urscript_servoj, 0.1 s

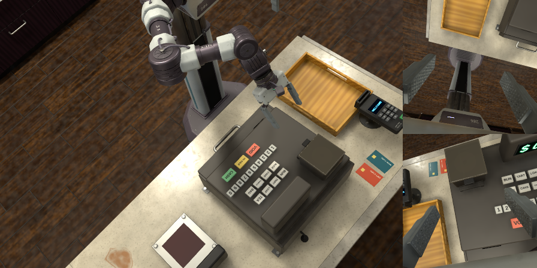R joints 108 37 -98 101 -74 -18 153, 648 -203 1237, 58 0 -81, 0 -100 0, 104. L joints 146 8 -110 88 -84 56 162, 444 47 1430, 0 0 -100, 0 -100 0, 104. Torso joints 899. Camera 1054 -724 2412, -43 21 -88, 70 69 -18
servoj([1.8825, 0.6429, -1.7151, 1.7709, -1.2895, -0.3120, 2.6710]) # right
rq_move(1) # right
servoj([2.5526, 0.1352, -1.9272, 1.5317, -1.4712, 0.9706, 2.8319]) # left
rq_move(0) # left
set_torso([0.899])

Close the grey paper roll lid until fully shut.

servoj([1.8815, 0.6370, -1.7146, 1.7570, -1.2870, -0.3096, 2.6632]) # right
servoj([2.5521, 0.1350, -1.9286, 1.5303, -1.4711, 0.9706, 2.8301]) # left
